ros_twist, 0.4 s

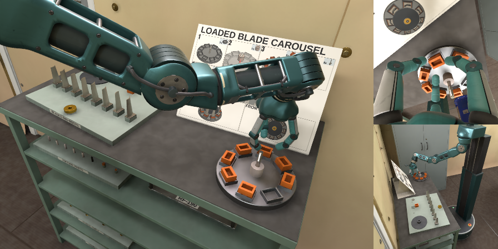R 432 -450 68, 1 0 -100, -94 -33 0, 46, tips 0 -31 152, 27 15 152, -28 16 152. Base. Camera -165 -396 523, 77 22 -59, 30 -95 4

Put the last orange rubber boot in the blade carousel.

twist: {linear: {x: 0.032, y: 0.138, z: 0.060}, angular: {x: -0.01, y: -0.01, z: 0.14}}
gripper: {position: 0.046}
thumb: {thumb_x: 0.000, thumb_y: 0.000, thumb_z: 0.000}
index: {index_x: 0.000, index_y: 0.000, index_z: 0.000}
middle: {middle_x: 0.000, middle_y: 0.000, middle_z: 0.000}
cmd_vel: {linear: {x: 0.000, y: 0.000}, angular: {z: 0.000}}
